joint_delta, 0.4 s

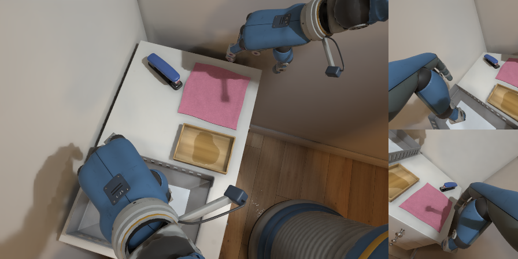R joints 124 -8 23 87 -62 -2 28, 766 46 123, 11 -9 -99, 71 71 1, 76, tips 27 5 198, 27 144 200, 10 70 120, -18 65 107. L joints 157 14 -20 128 -16 19 8, 606 475 243, 13 -3 -99, -96 -27 -11, 77, tips 27 -4 198, 27 -143 200, 11 -70 120, -18 -64 107. Torso joints 305. Camera 469 417 817, 27 -15 -95, -49 -87 0

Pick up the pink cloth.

R489473467494512532510475t500518500i500482500m500500501r500500500 L422324598616742674617475t500484500i500521500m500500500r500500500
